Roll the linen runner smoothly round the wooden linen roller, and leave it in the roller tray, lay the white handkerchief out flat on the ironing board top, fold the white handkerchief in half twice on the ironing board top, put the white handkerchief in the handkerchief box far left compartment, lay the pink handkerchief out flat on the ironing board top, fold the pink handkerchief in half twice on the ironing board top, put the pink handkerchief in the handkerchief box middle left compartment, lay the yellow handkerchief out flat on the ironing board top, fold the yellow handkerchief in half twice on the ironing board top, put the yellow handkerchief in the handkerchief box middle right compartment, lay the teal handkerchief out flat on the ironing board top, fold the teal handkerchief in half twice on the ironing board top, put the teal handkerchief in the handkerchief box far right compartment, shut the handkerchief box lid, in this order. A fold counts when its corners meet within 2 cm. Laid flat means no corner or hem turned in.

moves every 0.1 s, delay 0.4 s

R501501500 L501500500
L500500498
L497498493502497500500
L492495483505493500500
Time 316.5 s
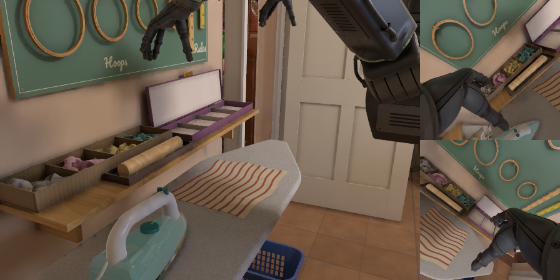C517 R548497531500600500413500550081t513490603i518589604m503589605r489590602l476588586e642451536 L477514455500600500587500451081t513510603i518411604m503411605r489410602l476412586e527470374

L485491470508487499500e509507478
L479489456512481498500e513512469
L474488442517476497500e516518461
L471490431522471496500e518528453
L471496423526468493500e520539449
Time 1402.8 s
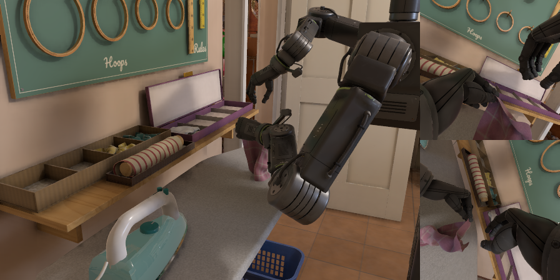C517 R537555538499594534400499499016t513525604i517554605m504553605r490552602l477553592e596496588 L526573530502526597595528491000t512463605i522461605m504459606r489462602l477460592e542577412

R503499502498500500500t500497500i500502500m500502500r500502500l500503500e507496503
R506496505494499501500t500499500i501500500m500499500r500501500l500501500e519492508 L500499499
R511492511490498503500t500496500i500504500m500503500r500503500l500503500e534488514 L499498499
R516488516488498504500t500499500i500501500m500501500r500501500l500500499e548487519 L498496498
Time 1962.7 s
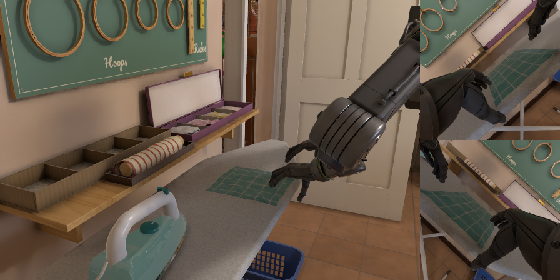C517 R571606523463593505411463527081t513490603i518589604m504589605r490589603l477585587e650566577 L552607481473593525577537448066t512500605i518422605m503422605r489421602l476420590e556541395

hold
hold
hold
hold
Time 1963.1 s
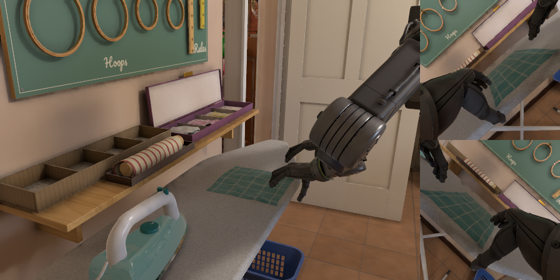C517 R571606523463593505411463527081t513490603i518589604m504589605r490590602l476588586e650566577 L552607481473593525577537448066t512500605i518422605m503422605r489421602l476420590e556541395

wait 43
R499508500t499502501i500498501m500498500r500498500l500498501e505504496 L498508503t500501500i500499500m500498500r500498500l500499499
R497515500500499501500t499504501i500496501m500496500r500497500l500497502e509508491 L495515505501501501500t500503500i500497500m500497500r500497500l500498499
R494521500m500496500r500497500e508510490 L493520507
R493521500t500505501i500495501l500500501 L493520507t500503500i500497500m500497500r500498500l500496498
R494519500t500504501i500498501r500496500l500498501 L495518506r500498500
R495517499t500510502i500494501m500498500l500498501 L496516504
R497516500t500502500i500499500m500499500 L498515503
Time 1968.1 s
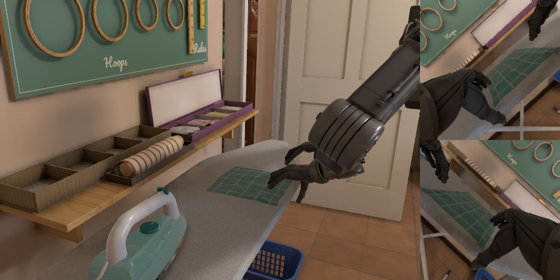C517 R570609523463593505411463527081t512492604i518586605m504587605r490587603l476586587e651567576 L551609482472593526577537448070t512502605i518420605m503420605r489419603l477421590e555542396

R499514501t500509501i500496500m500497500 L499513501
R500512501t501515501i500493501m500495501 L499512501e499503506
R500510501t500496499i500502499m500499500 L499511501
R500509501 L499510501
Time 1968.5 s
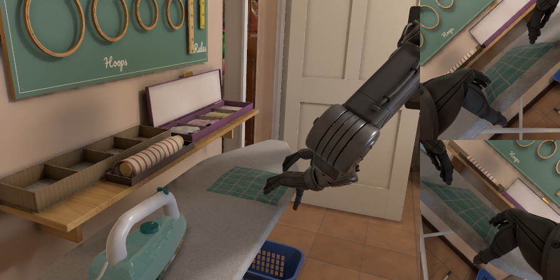C517 R568614522462592505411462527071t512499605i518581606m504585605r490583602l477582589e652569573 L549615483472592526576538448074t512504605i518417605m503417605r489417603l477419589e555544399

R500508501i500506499 L499508501
L500506500
R500503500
hold
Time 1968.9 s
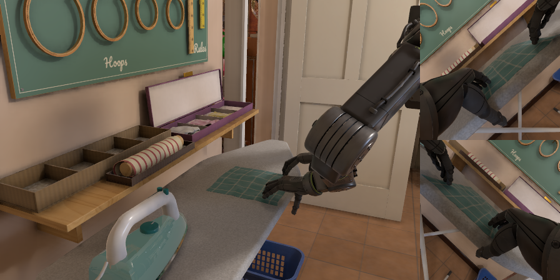C517 R568618523462592505411462527063t513505606i518579606m504582606r490583602l477582589e652569572 L549618484472592526576538448074t512504605i518417605m503417605r489417603l477419589e555546401

hold
hold
hold
R501502500
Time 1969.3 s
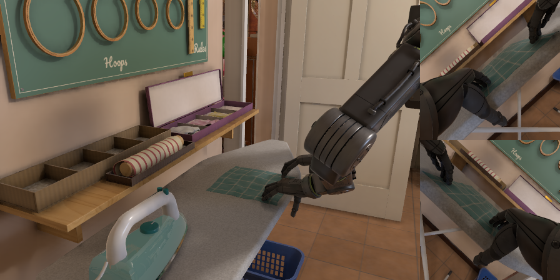C517 R568619523462592505411462527074t512497604i518583605m504583605r490583602l477582589e652570572 L548620484472592526576538448074t512504605i518417605m503417605r489417603l477419589e555547401

L500502501
R500502500
R500502500
hold
R501502499 L502502500
R503502499 L503502499
R505503498 L505502498
R506502498 L506502497
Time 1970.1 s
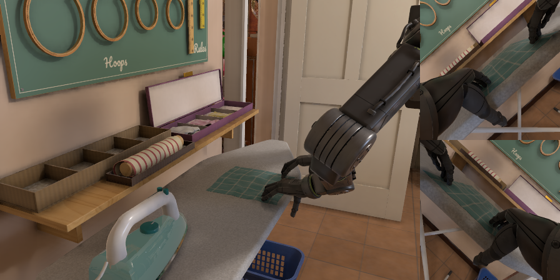C517 R567620523462592505411462527074t512497604i518583605m504583605r490583602l477582589e652570572 L548620484472592526576538448074t512504605i518417605m503417605r489417603l477419589e555547402

R507502497 L507503497m500502501
R507502497 L507503496m500503501
R507502497m500498500 L507503496m500504501
R506503497 L507504496i499501501m501506501
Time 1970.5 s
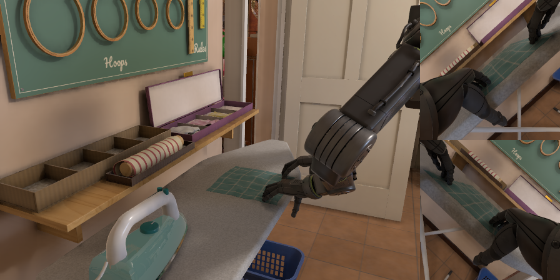C517 R568620523462592505411462527074t512497604i518583605m504584605r490583602l477582589e652570571 L549620484472592526576538448075t512504605i518417605m503415605r489417603l477419589e556547402

R507503497 L507504497m501507500
R507503497i500499500m499497500 L507504497m501508500
R507503497m499496500 L508504496i500503501m500509500
R507504497i500498500m500495501 L508504496i500504501m500509501
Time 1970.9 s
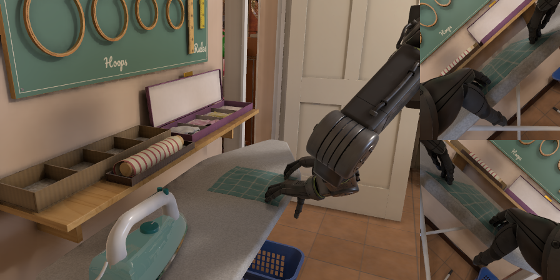C517 R570620522462592505411462527075t512497604i518583605m504585605r490583602l477582589e653570571 L551620483472592526576538448077t512504605i518416605m503413605r489417603l477419589e556548401

R507504497m500494501 L508504496i500505501m500510501
R507504497i500497501 L508505496m500511501r500501500
R506504497m500492501 L507505496i500506501
R505504498i500496501m500491501r499500500 Lm500512501
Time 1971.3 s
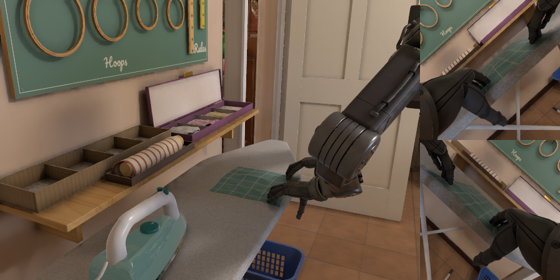C517 R572621521461592505412462527076t512496604i517584605m503585605r490583602l477582589e655571571 L552620482471592527576539448078t512504605i517414605m504413605r489416602l477418589e557548401

Li500507501m500513501r501501499
Ri500495501m500490501 Lm500514501
Rm500489501 Li500507501m500514500
Ri500495501 Li500507501m500515500
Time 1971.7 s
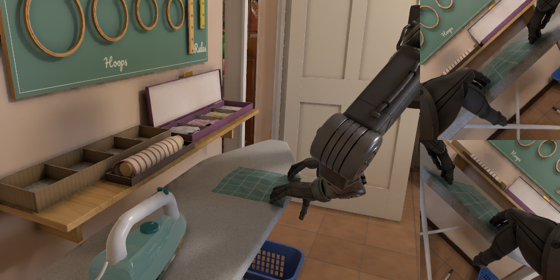C517 R573621520461592506412461527077t512496604i518585605m503586605r490583602l477582589e656571570 L554621481471592527576539448077t512504605i517415605m504413605r489416602l477418589e558548400

Ri500494501m501488501 Li500507501m500515500r499500501
Li500507501m500515500
Rm501487500 Lm500515501
Lm500516501
R503504498i500495501m500487500 L504505498
R504504498 L505504497i500506501
R506504497m500487501 L507504497
R507504497 L507504496m500516500
R508504497 L508504495m500516500
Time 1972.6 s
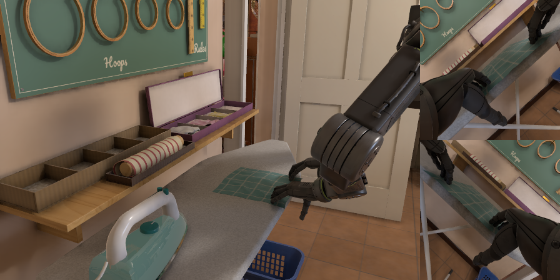C517 R573621520461592506412461526075t512496604i518583605m504584605r489584602l477582589e656571570 L554620481471592527576540448075t512504605i518418605m504416605r489417602l477418589e558549400

R508504497i500496501 L508504495i500504501m500516500
R508504497 L508503495i500503501
R507504497m500487500 L508503495m500516500
Ri500497501 Li500502501
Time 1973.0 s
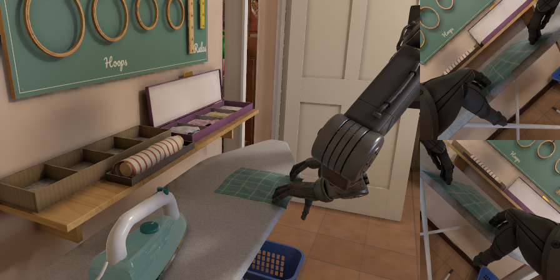C517 R574621520461592506412461526074t512496604i518582605m504583605r489584602l477582589e657571570 L555620481471592527576539448074t512504605i518419605m503416605r489417602l477418589e558549400

R504505498 L505504497
Ri500498500 Li500501500m500514500
Rm500488500 Li500501500m500513500
L502504498i500500499
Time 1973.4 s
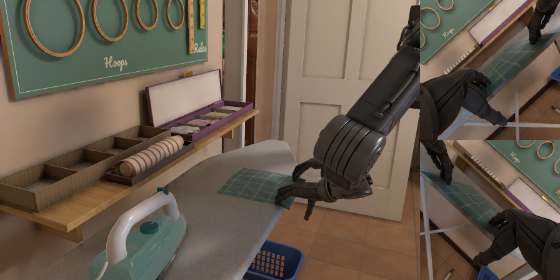C517 R576620519461592506412461526073t512496604i518581606m504583605r489584602l477582589e658571570 L557620480471592527576539448073t512504605i518420606m503418605r489417602l477418589e559549399

hold
Ri500499500 Li500499500m500512500
Rm500488500 Li500498500
Li500498500
hold
Rt500501500i500498500m500489500l500499500 Lm500511500l500501500
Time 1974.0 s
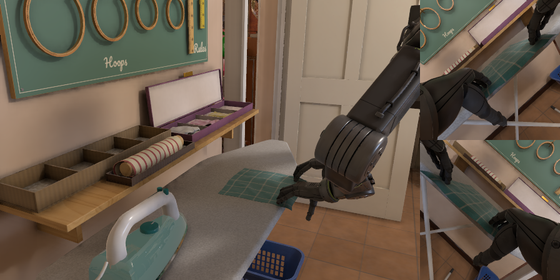C517 R577620519461592506412461526073t512496604i518581605m503583605r489584602l477582589e658572570 L558620479471592527576539448073t512504605i518418606m503419605r489417602l477418589e559549398

R502501500t500504501m500496501r500495500l500496502 L501502499t500499500i500501500m500503500r500504500l500502501
R503495500t500510501i500495501m500496500r500493500l500496502 L501498499t501493501i500504501r500506500l500504502
R504491500t500502500i500498500m500499500r500496500l500499501 L501494499t500498500i500502500m500501500r500501500l499500500
R504487500t500507501i500496501m500498500r500496500l500499500 L501492500t500498500r500503500l500501501
R504488501502496499500t500498499i500499499m500497500r501500500l500501500 L501493501t500494501i500503500m500502500r500503500l500501500
R504489501507490499500t500503500i500499500m500498500r500497500l500499500 L501496501500500501500t500500499i500499500m500501500r500501500l500499500
R505492502511485499500t500507500i500497500m500497500e495488517 L500498500t500497500i500502500m500502500r500502500l500501500
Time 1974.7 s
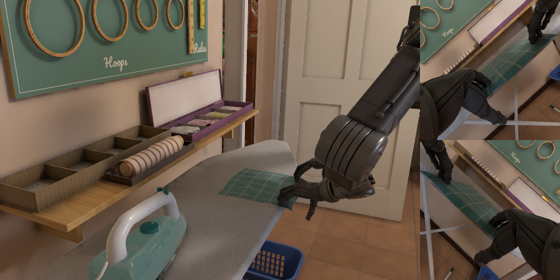C517 R577619519462592505412462527064t513503605i518578606m503580605r489578602l477578591e658571570 L558619479472592526576538448067t513500605i518420606m503420605r489422602l477422591e559548398

R505493503514482499500t500499500i500499500m500499500r500499500l500501500 L500499500500500502500t500503499m500502500r500499500l500499500
R505494503515480499500t500503500i500496500m500498500 L500500500500500502500t500501500i500499500m500501500
R505494503515480499500t500497499i500499500m500497500r500499500l499503499 L501501500500500502500t500492500i500503500m500503500
R505494503515479499500t500500499m500499500l499500500 L501501500500501502500t500499500i500499500m500501500
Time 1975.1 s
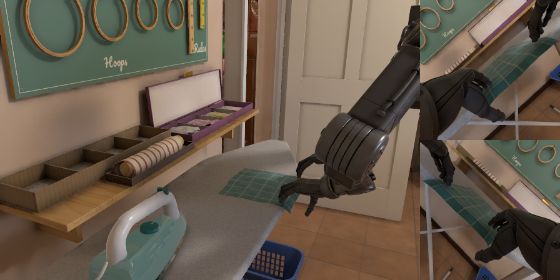C517 R578616519462592506410462521061t513504605i518577605m503578605r489576602l477575592e659570572 L558617479472592526576538448065t513498605i518421606m503421605r489423602l477422590e559548397

R505495504515479498500t500508500i500496500m500497500r500497500 L501501499500501502500t500493500i500504500m500502500r500501500l500501500
R505495504515480498500t500499500i500501500m500499500l500499500 L500501499500501502500t500503500i500501500
R506496503515480498500t500506500i500497500m500497500r500497500 L500501498500500502500t500497500i500501500e505503496
R505496502514480499500t500498500i500499500l500500499e492482516 L500501498500500502500t500493500i500503500m500503500e506503496
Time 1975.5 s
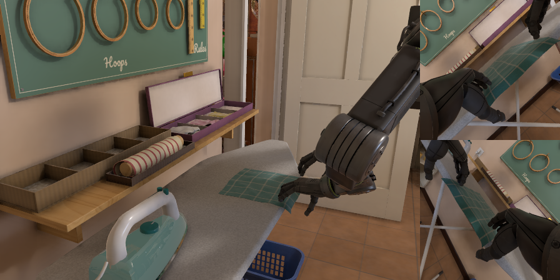C517 R579613520461591513408461496056t513506605i518574606m503576605r489575602l477575592e657566578 L558617479470592526575539448060t513495605i518423606m503423605r489423602l477421590e559548397

R506497502514479499500t500504500i500499500m500499500r500497500l499500499 L500501499500500502500t500503499i500498499m500501500l500500501
R505498502515479499500t501510499i500495500m500497500r500498500l499501499 L499501499500500502500t500502500i500499500r500501500
R505499502515480498500t500500499i500500499m500499500r500498500l499500499 L499501499500500502500t500505500i500500499l500502501
R504499502515480498500t500505500i500496500m500497500l499501499 L499501498500500502500t500502500i500502500l500501500
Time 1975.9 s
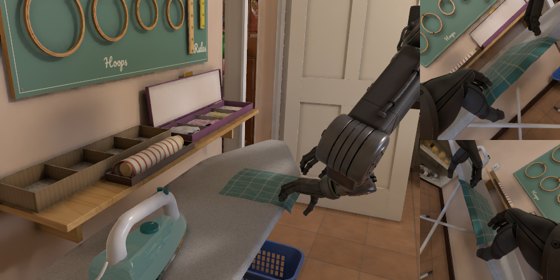C517 R581612521459589519411466470051t513509605i518572606m503574605r489572602l478571593e656561583 L558617479469591526574541447057t513494605i518424606m503424605r489424602l477422590e559548397

R505499501515480498500t499496500i500499500m500496500r500498500l500501499 L500501498500500502500t500502500i500501500
R505500500514481501500l499502499 L500501498500500502500t500499500i500501500m500501500r500501500e505502497
R505501499514483507500t500497500i500499500m500497500l500500499 L501501498501501502500t500492500i500505500m500503500l500499500
R505503499513485511500l499502498 L501501498501501502500t500501500i500501500m500501500r500501500
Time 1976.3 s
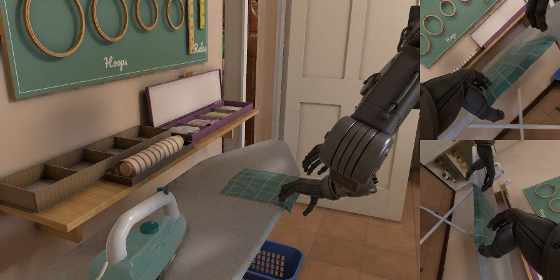C517 R582611522456586524420474447044t513514604i518569605m503572605r489570602l477568593e653556587 L558617479467591526573542447058t512495605i518425605m503425605r489424602l477424591e561549396

R506504499513486514500r500499500l499504499e507501501 L501501498501501502500t500494500i500505500m500503500r500501500
R506504499512486515500i500499500m500499500l500502499 L500501499501500502500t500502499i500499500m500499500
R506504499512486516500l500503499 L500501500501500502500t500502499m500500499
R505505499512487516500t500503500i500498500r500499500l500499499 L500501500501500502500t500503500m500499500r500501500
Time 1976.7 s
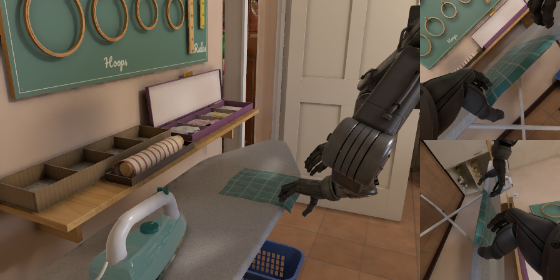C517 R583610522448581527433481428043t512512604i518568605m503568605r489568602l478566594e651552590 L557617478465590527572544447052t512492605i518428605m503427605r489425602l477426592e561549396

R505505499512487516500t500501500i500499500m500499500l500501499 Lt500501500m500501500r500502500l500501500
R505505500512487516500t500503500i500498500r500499500l500498499 L500501499501500502500e504502497
R505505500512487516500t500501500i500499500l500501500 L500501499502500502500i500501500r500501500
R504506500512486516500t500503500i500498500m500499500r500499500l500498500 Lt500497500i500502500
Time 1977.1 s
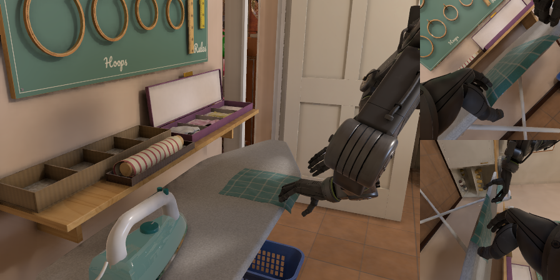C517 R584611522432568528447482417042t513512604i518567605m503567605r489567602l477569592e654552590 L557617478463589528571546447054t512494604i518428605m503427605r489426602l477425592e562549395

R504506500512486516500t499500500i500499500l500499500e501501500 L500501499502501502500t500499500i500501500l500501500
R504507500513486516500t499500500m500498500r500498500l500497500e498500500 L500502499t500499500m500501500r500501500
R504507500512487516500t500499500m500499500r500499500l499500500 L500502499501501502500i500501500
R503507499512487516500t501500500m500499500r500499500l500499500 L500502500
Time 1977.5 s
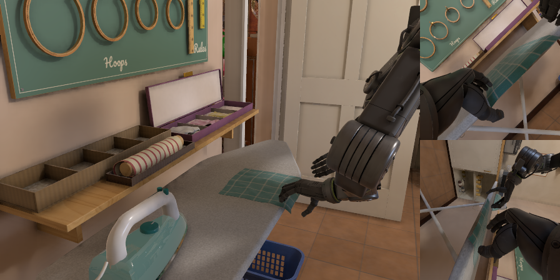C517 R585611521418552526462485409039t513514604i517565605m503566605r489566602l477569592e657553590 L557617478462588529570548448053t512494604i518428605m503428605r489427602l477426592e563550395

R503506500512487516500 L500502500501500502500l500501500
R502506500514487513500t500501500 L500502500502500502500t500499500m500501500r500501500
R502505501518488508500 L499502499
R501505501521489504500 L499502499502501502500e504502498
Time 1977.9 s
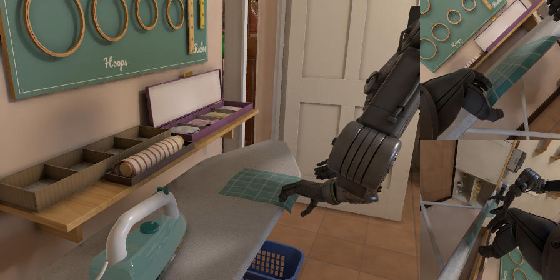C517 R585612521408534519477493403037t512514604i517564605m503564605r489565602l477567592e657553590 L557617478460587531569550448051t512493604i518429605m503429605r489428602l477427592e563550394

R500504501523491502500 L499503499502501502500i500501500
R500504500523491501500 L498503500502501503500t500499500m500501500r500501500
R499505500523491500500 L498503501502501503500
R499505500524491500500 L497503502502500503500l500501500
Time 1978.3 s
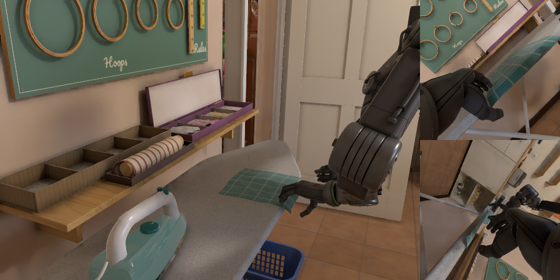C517 R586613521402519510491506401037t513515604i517564605m503564605r490565603l477566592e656553590 L557617478459585532568552448050t512492604i518430605m503429605r489429602l477428592e564551394

R499505500524491500500 L497504502502500503500
R499505500524491500500e487493503 L497504503502500502500t500499500i500501500m500501500r500501500
R499505500523491500500e481491503 L497503503502501502500
R499504500523491500500 L497503502502501502500t500496500i500502500
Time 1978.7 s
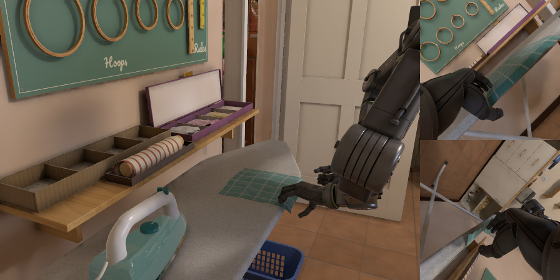C517 R586615521401516505500530405037t513515604i517564605m503564605r489565603l477566592e656552591 L556618478457584534566555449048t513491604i518430605m503430605r489430602l477428592e565551394

R499504500524491500500 L497502501502501503500t500499500i500501500
R498503499524493500500 L497502501502501503500m500501500r500501500l500501500e504503499
R498503499525495500500t500499500e474494497 L497502501
R497503499525497500500e478498495 L497502501502500502500
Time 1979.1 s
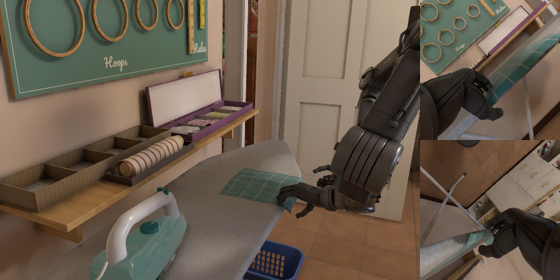C517 R585616521401515500508553416037t513515604i517564605m503564605r489565603l477566592e653550592 L555619479455582536564558450047t513491604i518431605m503431605r490430602l477429592e565553395

R497503499525497500500e482502493 L498502501502500502500
R496503499525498500500m500501500l500501500e484505491 L498501501t500496500i500502500m500501500r500501500l500501500
R496502499525498500500e486507490 L498501501501500502500t500491500i500505500m500502500r500502500
R496502499524498500500i500501500r500501500e488509489 L498501501501501502500t500496500i500502500m500501500
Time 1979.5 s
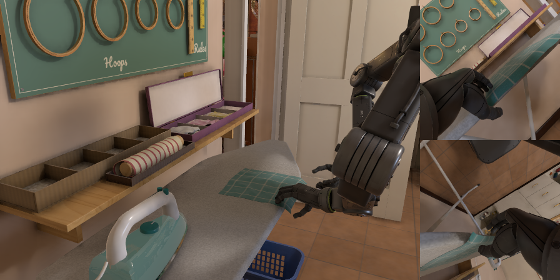C517 R584617521401515497514572432037t513515604i517564605m503564605r489565603l477566592e645547592 L553619479453580538562560450045t513489604i517432605m503432605r490431602l477430592e566553395

R496502498524498500500e490512487 L498501500502501502500t500501500m500501500l500501500
R495503498524499500500t500499500e488513486 L499501500t500504500
R495503497524499500500 L499501500502500502500m500501500r500501500
R494502498525499500500i500501500m500501500l500501500e483512483 L499501501t500501500
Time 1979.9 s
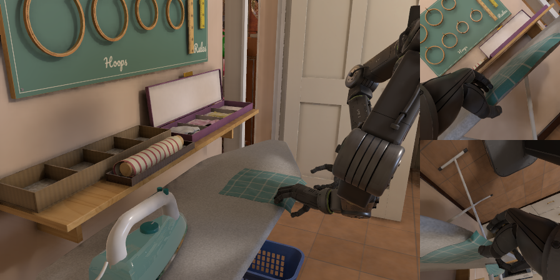C517 R583617521401516498515588454038t512514604i517564605m503565605r489565603l477567592e640548590 L553619480452578539561562451038t513484605i517435605m503433605r490432602l477431592e566554395

R494501498525499500500t500499500e488513482 L499501501501501502500
R495500498520499500500e493513485
L500501500
R499501499506500500500
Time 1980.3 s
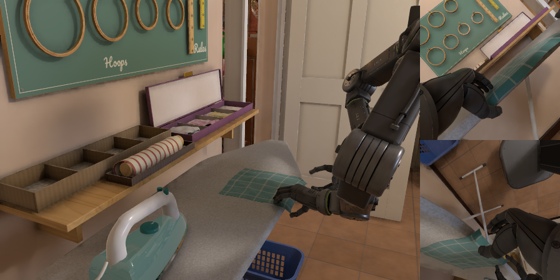C517 R581618520401516501515596478039t512514604i517565605m503565605r489566602l477567592e636551586 L552619480451577541560564452040t512487604i517434605m503434605r490433602l477432592e566554396

hold
R501501500
hold
hold
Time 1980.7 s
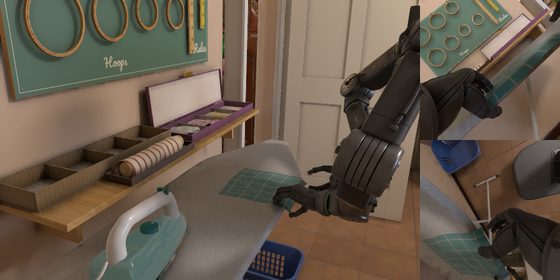C517 R580618520401516502516599498040t512513604i518566605m503566605r489566602l477568592e633555581 L551619480450576542558565452040t512487604i517434605m503434605r490434602l477432592e566554396

R500502500 L501501500501500501500
R499504500e505504499 L501501501
R498505500501500501500e508507498 L500501502501499502500e506504499
R498505501e510508498 L500500502501499502500e508504498
R497504501501500502500e508506498 L499500501e507504497
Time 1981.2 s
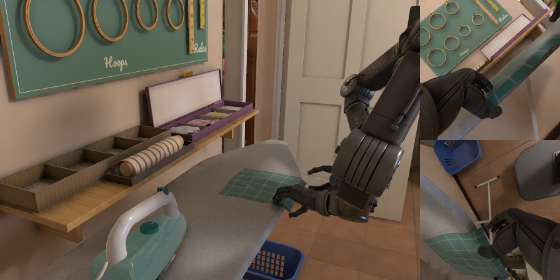C517 R580618520401516503516599499040t512513604i518566605m503566605r489566602l477568592e633555581 L551619480450576542558565452040t512487604i518434605m503434605r490434602l477432592e566554396

R495503502 L498499500
R494502503 L498500500
R493501503 L497500501
R493501504
